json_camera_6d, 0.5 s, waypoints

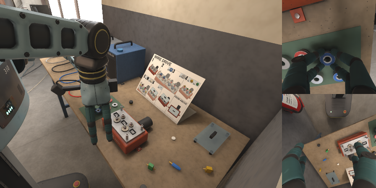R -116 71 412, -6 81 58, -29 -57 76, 112, tips 19 -66 131, 19 66 131, -19 66 131, -19 -66 131. L -266 100 893, -6 81 59, -89 22 -40, 12, tips 19 11 129, 19 -17 130, -19 -18 130, -19 10 130. Base. Camera 1456, 6 -81 -58
{"right": {"position": [-0.116, 0.071, 0.412], "rotation": [-0.954, 0.126, -0.273, -0.294, -0.574, 0.764], "gripper": 0.112, "thumb": [0.019, -0.066, 0.131], "index": [0.019, 0.066, 0.131], "middle": [-0.019, 0.066, 0.131], "ring": [-0.019, -0.066, 0.131]}, "left": {"position": [-0.266, 0.100, 0.893], "rotation": [0.455, 0.544, -0.704, -0.888, 0.223, -0.402], "gripper": 0.012, "thumb": [0.019, 0.011, 0.129], "index": [0.019, -0.017, 0.130], "middle": [-0.019, -0.018, 0.130], "ring": [-0.019, 0.010, 0.130]}, "base": [0.000, 0.000, 0.000]}

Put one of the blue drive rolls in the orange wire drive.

{"right": {"position": [-0.116, 0.071, 0.412], "rotation": [-0.954, 0.126, -0.273, -0.294, -0.574, 0.764], "gripper": 0.112, "thumb": [0.019, -0.066, 0.131], "index": [0.019, 0.066, 0.131], "middle": [-0.019, 0.066, 0.131], "ring": [-0.019, -0.066, 0.131]}, "left": {"position": [-0.266, 0.094, 0.888], "rotation": [0.457, 0.542, -0.705, -0.888, 0.226, -0.401], "gripper": 0.000, "thumb": [0.018, 0.000, 0.124], "index": [0.019, 0.004, 0.120], "middle": [-0.019, 0.002, 0.121], "ring": [-0.019, -0.013, 0.119]}, "base": [0.000, 0.000, 0.000]}
